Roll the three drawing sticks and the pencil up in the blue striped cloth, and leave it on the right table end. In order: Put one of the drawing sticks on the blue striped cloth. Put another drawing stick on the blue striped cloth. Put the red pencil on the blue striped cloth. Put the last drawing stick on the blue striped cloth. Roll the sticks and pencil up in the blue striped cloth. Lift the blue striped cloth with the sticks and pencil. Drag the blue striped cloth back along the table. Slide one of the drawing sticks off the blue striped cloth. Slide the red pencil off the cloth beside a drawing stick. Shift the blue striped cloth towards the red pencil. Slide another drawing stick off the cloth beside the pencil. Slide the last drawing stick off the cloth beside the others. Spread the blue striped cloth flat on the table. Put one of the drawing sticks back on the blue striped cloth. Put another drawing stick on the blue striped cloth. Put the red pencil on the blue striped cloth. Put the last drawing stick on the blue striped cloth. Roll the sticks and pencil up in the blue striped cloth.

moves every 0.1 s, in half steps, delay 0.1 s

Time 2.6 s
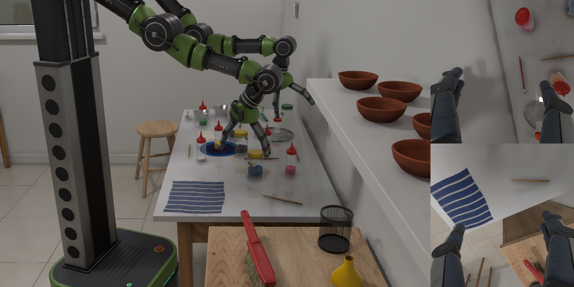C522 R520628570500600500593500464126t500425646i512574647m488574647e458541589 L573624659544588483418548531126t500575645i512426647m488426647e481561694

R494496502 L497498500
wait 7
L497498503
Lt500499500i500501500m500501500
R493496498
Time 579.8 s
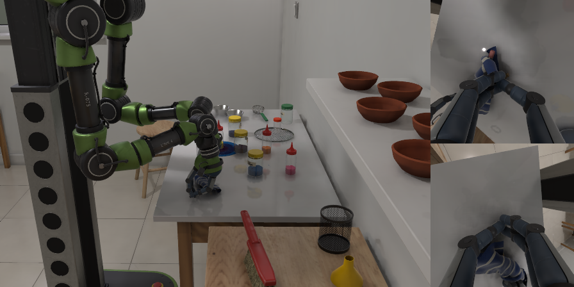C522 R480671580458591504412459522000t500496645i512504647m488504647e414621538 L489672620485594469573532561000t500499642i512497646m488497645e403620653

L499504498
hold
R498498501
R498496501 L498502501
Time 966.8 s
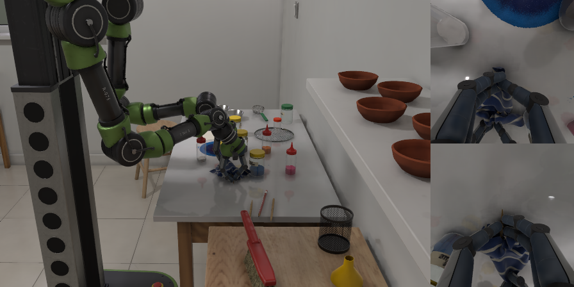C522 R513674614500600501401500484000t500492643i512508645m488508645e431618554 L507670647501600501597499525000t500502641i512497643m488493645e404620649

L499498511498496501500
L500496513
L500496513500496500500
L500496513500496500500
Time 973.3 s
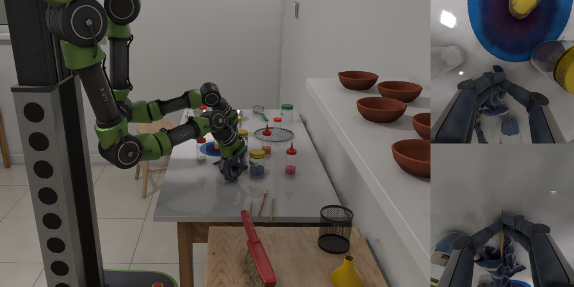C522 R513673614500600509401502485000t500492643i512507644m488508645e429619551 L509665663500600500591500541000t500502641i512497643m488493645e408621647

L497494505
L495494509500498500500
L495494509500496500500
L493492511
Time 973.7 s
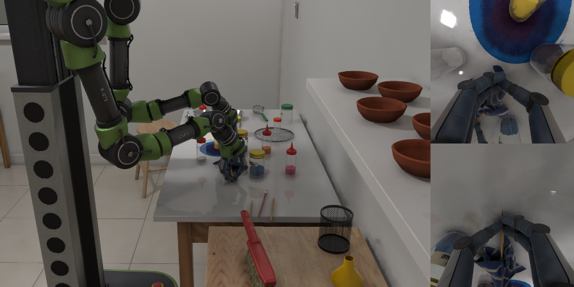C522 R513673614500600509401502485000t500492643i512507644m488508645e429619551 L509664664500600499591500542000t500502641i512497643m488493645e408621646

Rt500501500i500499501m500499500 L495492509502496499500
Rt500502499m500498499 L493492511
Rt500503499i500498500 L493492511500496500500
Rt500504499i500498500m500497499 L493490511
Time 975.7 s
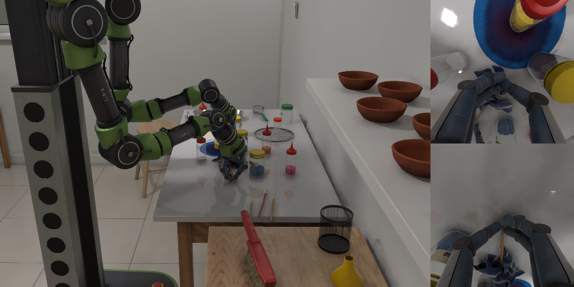C522 R513672614500600509401501485006t500488645i512511646m488511646e429619551 L508662667500600500589500545000t500502641i512497643m488493645e408621646

R499496498i500502501
hold
hold
hold
R497498503497502500500
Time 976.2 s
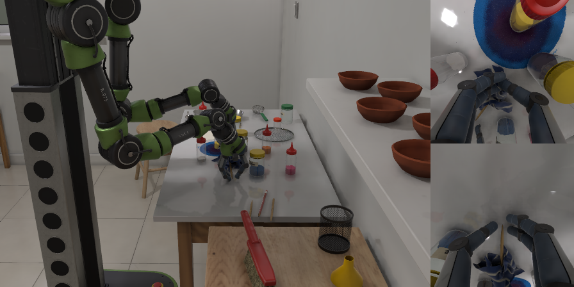C522 R513672614500600509401501485015t500484645i512515647m488515647e429619551 L508662667500600500589500545000t500502641i512497643m488493645e408620646

R497496505497504500500
R496496508494506499500
R498494510492508499500
R497492513489508499500
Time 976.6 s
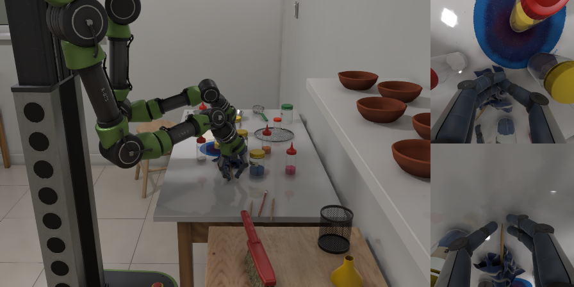C522 R513671614500600507401501487015t500484645i512515647m488515647e429619552 L508662667500600500589500545000t500502641i512497643m488493645e408620646

R499490514489508499500
R498494517492508499500
R499496524496508501500
R498498530498506501500
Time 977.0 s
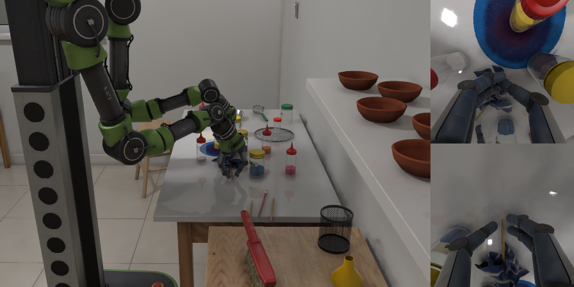C522 R513670617501600501400501491015t500484645i512515647m488515647e431618556 L508662667500600500589500545000t500502641i512497643m488493645e408620646

R497500534498506501500
R496500537500506500500
R497502534500506500500
R497500528
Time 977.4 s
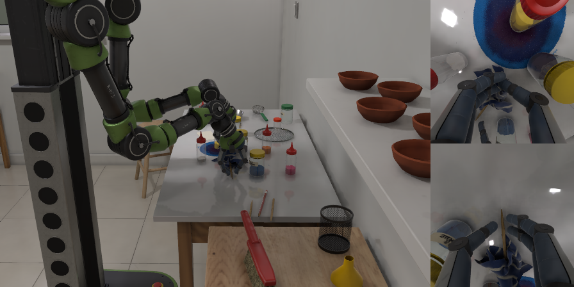C522 R512671622500600500400500495015t500484645i512515647m488515647e434616560 L508662667500600500589500545000t500502641i512497643m488493645e408620646

R496500521500502500500
hold
R498498504
hold
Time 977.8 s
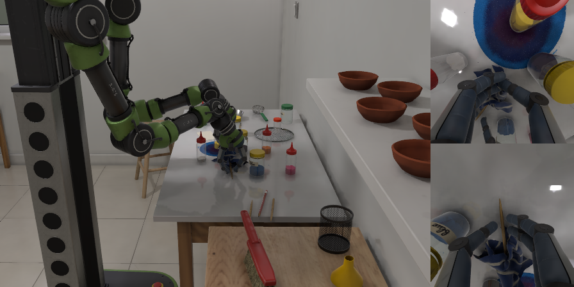C522 R512671627500600500400500497015t500484645i512515647m488515647e436615563 L508662667500600500589500545000t500502641i512497643m488493645e408620646

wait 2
R499500498
R499502498
R499504498
R499506498
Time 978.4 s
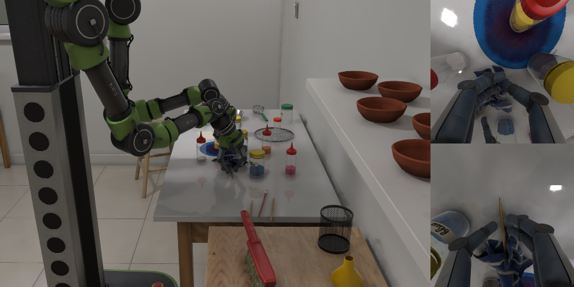C522 R512671627500600500400500497015t500484645i512515647m488515647e436615563 L508662667500600500589500545000t500502641i512497643m488493645e408620646

R499508498
R499506498
R499506498
R500506500
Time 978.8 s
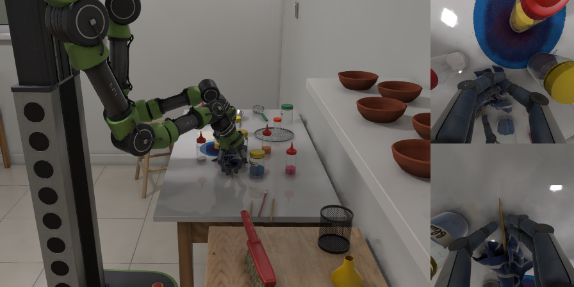C522 R512673627500600500400500497015t500484645i512515647m488515647e436615563 L508662667500600500589500545000t500502641i512497643m488493645e408620646

R497508500
R497508500
R499498498
R499498498
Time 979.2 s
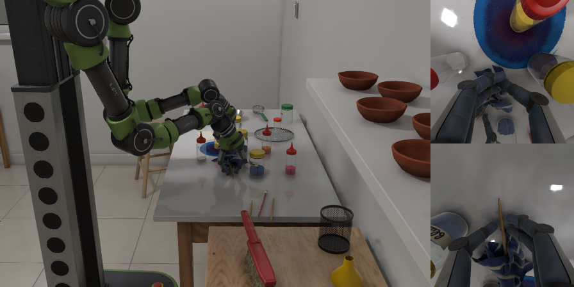C522 R512673627500600500400500497014t500484645i512515646m488515646e436615563 L508662667500600500589500545000t500502641i512497643m488493645e408620646

Ri500501500
hold
hold
hold
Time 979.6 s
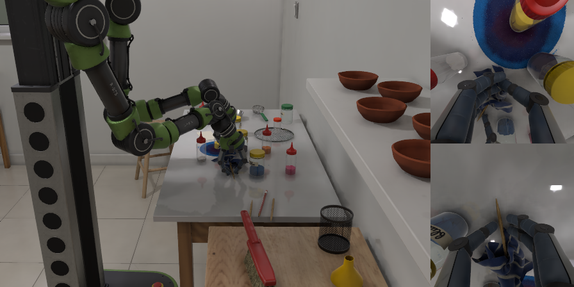C522 R513673627500600500400500497015t500484645i512515646m488515646e436615564 L508662667500600500589500545000t500502641i512497643m488493645e408621646

hold
hold
Ri500499500
Rt500504500i500495500m500495500
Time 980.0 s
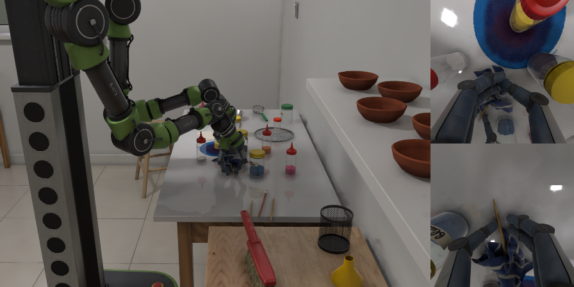C522 R512673627500600500400500497015t500484645i512515646m488515646e436615563 L508662667500600500589500545000t500502641i512497643m488493645e408620646

hold
Rt500504500i500495500
Rt500504500i500495500m500495500
R497500500t500504500i500495500m500495500
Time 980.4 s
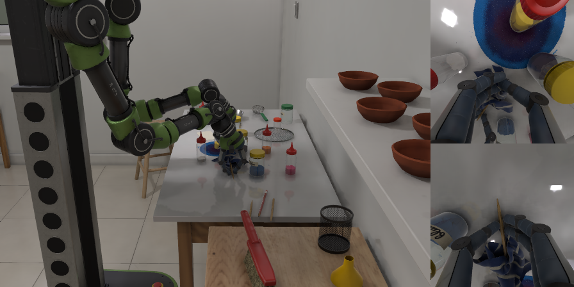C522 R512673627500600500400500497006t500488645i512510647m488510646e436615563 L508662667500600500589500545000t500502641i512497643m488493645e408620646

Rt500504500i500495500m500495500
R497502500t500499500i500495500m500499500
Rt500502499i500498499m500498499
Rt500504499i500497499m500497499
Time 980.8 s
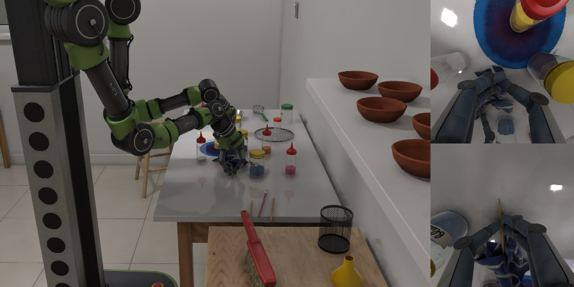C522 R512673627500600500400500497001t500489646i512506647m488507647e436615564 L508662667500600500589500545000t500502641i512497643m488493645e408620646

hold
R497502497
hold
hold
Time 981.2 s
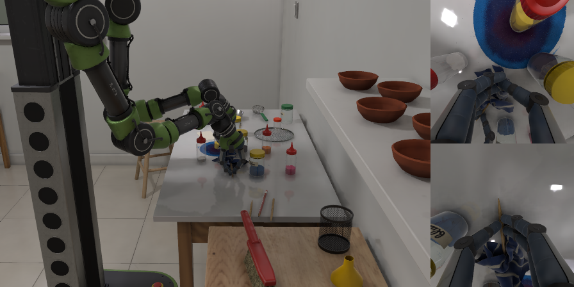C522 R512673627500600500400500497000t500490646i512506647m488507647e436615564 L508662667500600500589500545000t500502641i512497643m488493645e408620646

hold
hold
hold
hold
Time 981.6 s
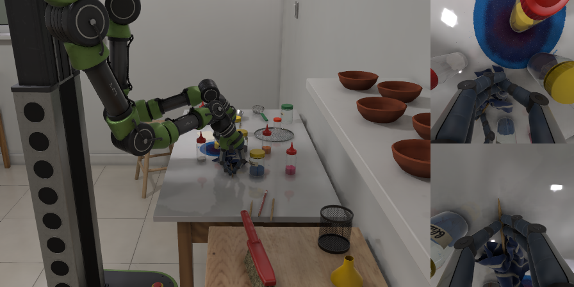C522 R512673627500600500400500497000t500490646i512506647m488507647e436615564 L508662667500600500589500545000t500502641i512497643m488493645e408620646

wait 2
R498502491500502500500 L499498493500502500500
R497502484 L499500486
R495502478 L499500477500506500500
R494504474 L498502473500506500500
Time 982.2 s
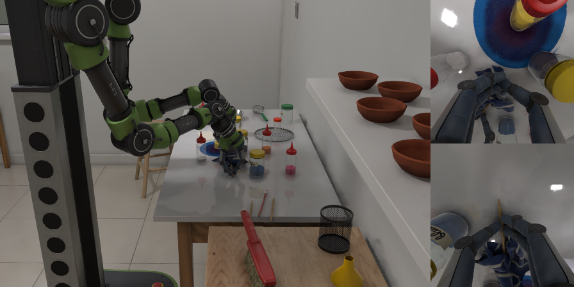C522 R512673627500600500400500498000t500490646i512506647m488507647e436615563 L508662666500600500589500545000t500502641i512497643m488493645e408620646

R494504471 L499500470502508499500
R496504470500502500500 L497500468502508499500
R496502470 L497500468500508500500
R496502470 L499502470500506500500
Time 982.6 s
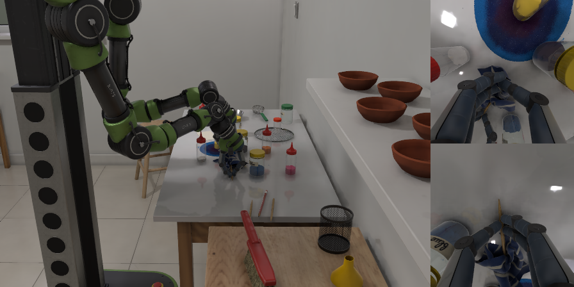C522 R512673623501600500400501498000t500490646i512506647m488507647e434616560 L508662661500600500591500541000t500502641i512497643m488493645e407620647

R497502471498502501500 L497502474500506500500
R495504475 L496500480
R496504483 L497500487
hold
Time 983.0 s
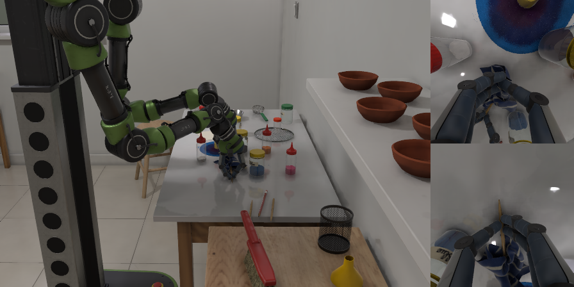C522 R512673618500600500400500499000t500491646i512506647m488507647e432617558 L508663657500600500593500537000t500502641i512497643m488493645e406620647

hold
hold
hold
hold
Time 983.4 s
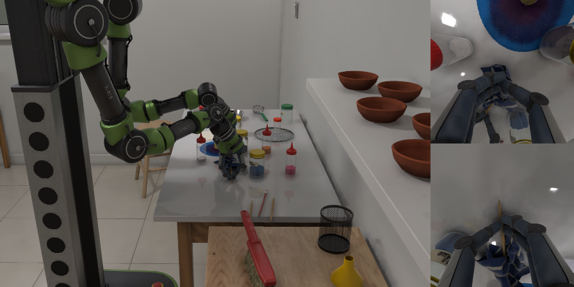C522 R512673617500600500400500499000t500491646i512506647m488507647e432617557 L508663656500600500593500537000t500502641i512497643m488493645e406620648

hold
hold
hold
L499498498
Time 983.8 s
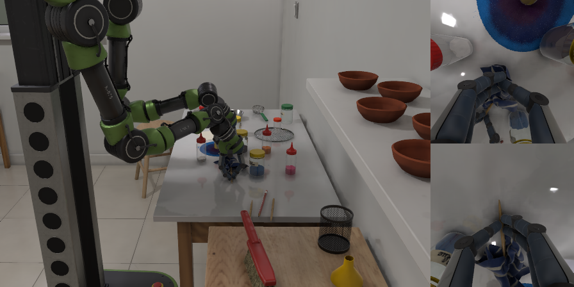C522 R512673617500600500400500499000t500491646i512506647m488507647e432617557 L508663656500600500593500537000t500502641i512497643m488493645e406620648

hold
hold
hold
hold
hold
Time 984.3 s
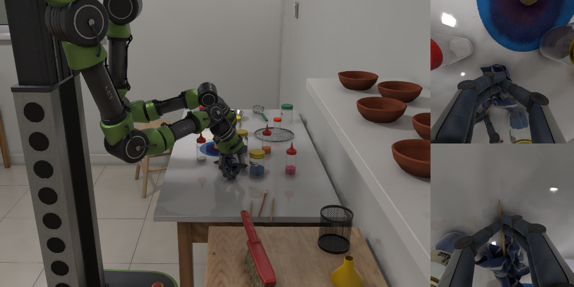C522 R512673617500600500400500499000t500491646i512506647m488507647e432617557 L508663656500600500593500537000t500502641i512497643m488493645e406620648

hold
hold
hold
hold
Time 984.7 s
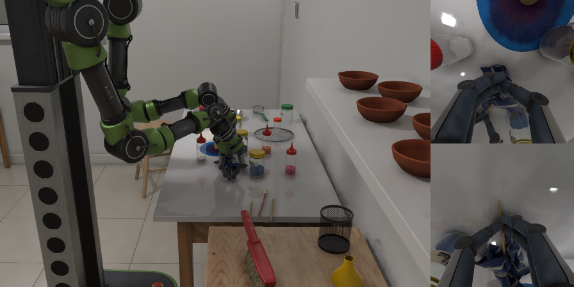C522 R512673617500600500400500499000t500491646i512506647m488507647e432617557 L508663656500600500593500537000t500502641i512497643m488493645e406620648

hold
hold
hold
hold
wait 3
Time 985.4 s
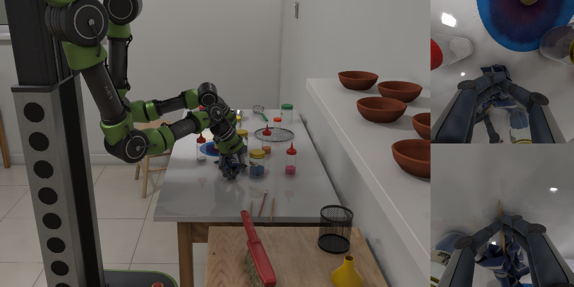C522 R512673617500600500400500499000t500491646i512506647m488507647e432617557 L508663656500600500593500537000t500502641i512497643m488493645e406620648

hold
hold
hold
hold
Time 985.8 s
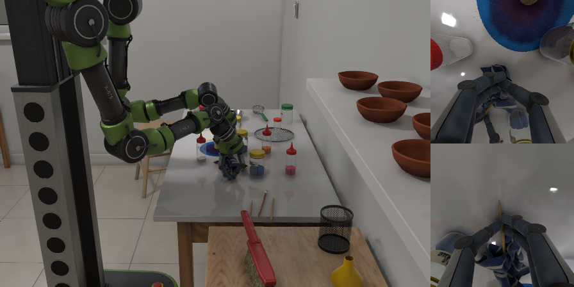C522 R512673617500600500400500499000t500491646i512506647m488507647e432617557 L508663656500600500593500537000t500502641i512497643m488493645e406620648

hold
hold
hold
hold
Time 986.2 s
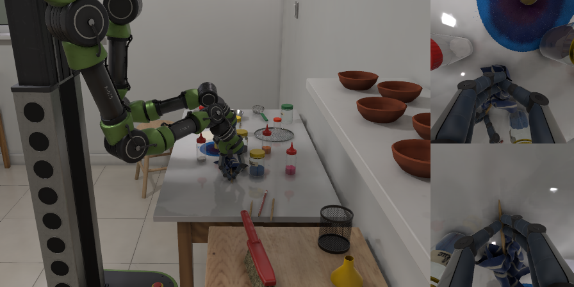C522 R512673617500600500400500499000t500491646i512506647m488507647e432617557 L508663656500600500593500537000t500502641i512497643m488493645e406620648

hold
hold
hold
hold
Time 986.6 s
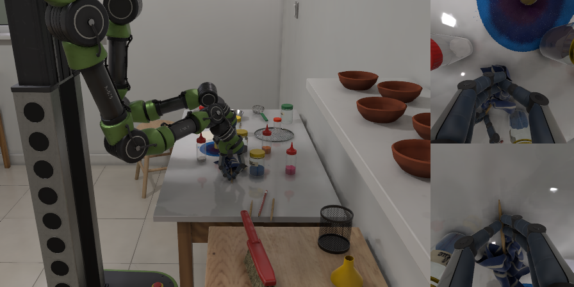C522 R512673617500600500400500499000t500491646i512506647m488507647e432617557 L508663656500600500593500537000t500502641i512497643m488493645e406620648

hold
hold
hold
hold
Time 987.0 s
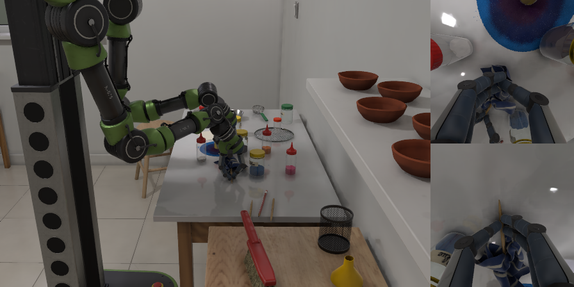C522 R512673617500600500400500499000t500491646i512506647m488507647e432617557 L508663656500600500593500537000t500502641i512497643m488493645e406620648

hold
hold
hold
hold
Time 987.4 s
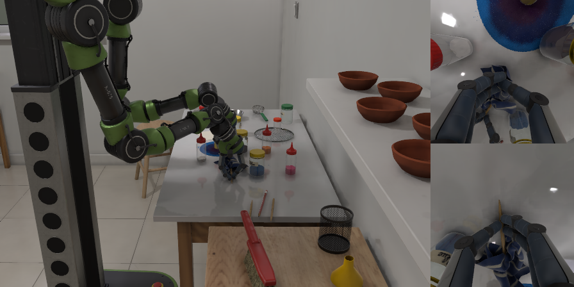C522 R512673617500600500400500499000t500491646i512506647m488507647e432617557 L508663656500600500593500537000t500502641i512497643m488493645e406620648

hold
hold
hold
hold
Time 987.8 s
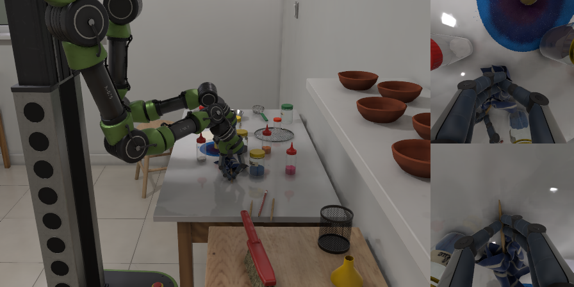C522 R512673617500600500400500499000t500491646i512506647m488507647e432617557 L508663656500600500593500537000t500502641i512497643m488493645e406620648

hold
hold
hold
hold
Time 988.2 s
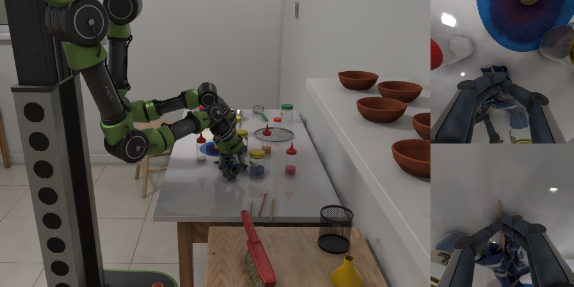C522 R512673617500600500400500499000t500491646i512506647m488507647e432617557 L508663656500600500593500537000t500502641i512497643m488493645e406620648

hold
hold
hold
hold
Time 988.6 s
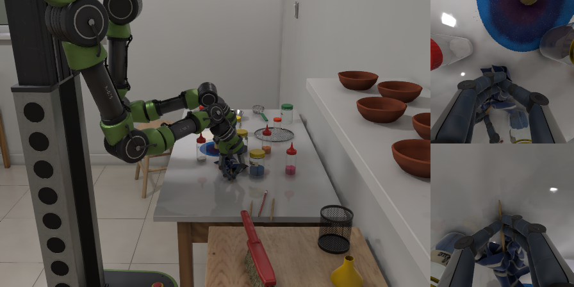C522 R512673617500600500400500499000t500491646i512506647m488507647e432617557 L508663656500600500593500537000t500502641i512497643m488493645e406620648

hold
hold
hold
R496502493 L498500494500502500500
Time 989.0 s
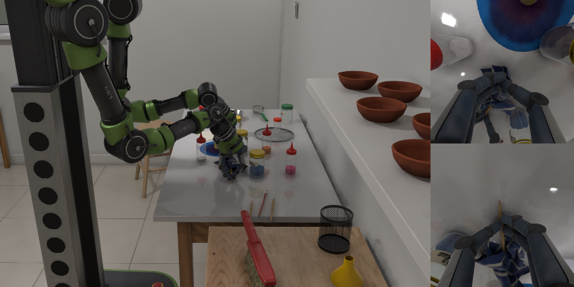C522 R512673617500600500400500499000t500491646i512506647m488507647e432617557 L508663656500600500593500537000t500502641i512497643m488493645e406620648

R497502487 L498500488500504500500
R494502477500502500500 L498502478500506500500
R492502468 L499504470500506500500
R490502462500502500500 L501506463500508500500
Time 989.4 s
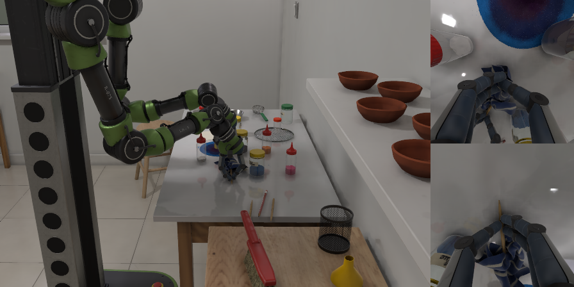C522 R511673615500600500400500500000t500491646i512506647m488507647e431618556 L508663654500600500594500535000t500502641i512497643m488493645e406620648

R489502458500502500500 L501506460500508500500
R489502455500504500500 L500504459500510500500
R489504455 L498504460499508498500
R489502455 L497506458499510498500
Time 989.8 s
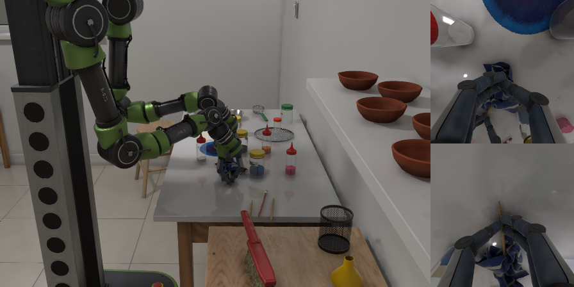C522 R510673608500600500400500501000t500491645i512505647m488506647e428619552 L508664647500600500595500530000t500502641i512497643m488493645e406620649

R487502456498502501500 L499508457500510500500
R487502456498504501500 L497508456500510500500
R487502459m500498499 L497506456500508500500
R489502458500504500500 L497506458499508498500
